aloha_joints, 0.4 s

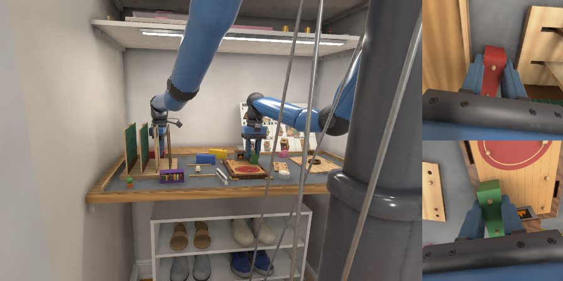R joints -28 18 85 0 -103 29, 490 4 64, 0 0 -100, 2 100 0, 29. L joints 18 42 41 0 -83 64, 634 399 42, 0 1 -100, -99 14 0, 29. Torso joints 800. Base. Camera -384 322 328, 96 -15 -22, -15 -99 2
[0.317, 0.737, 0.714, -0.008, -1.444, 1.114, 0.31, -0.491, 0.317, 1.483, 0.000, -1.804, 0.507, 0.31, 0.800, 0.000, 0.000, 0.000]

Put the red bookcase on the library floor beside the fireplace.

[0.317, 0.739, 0.709, -0.008, -1.442, 1.114, 0.26, -0.491, 0.321, 1.468, 0.000, -1.792, 0.508, 0.26, 0.800, 0.000, 0.000, 0.000]
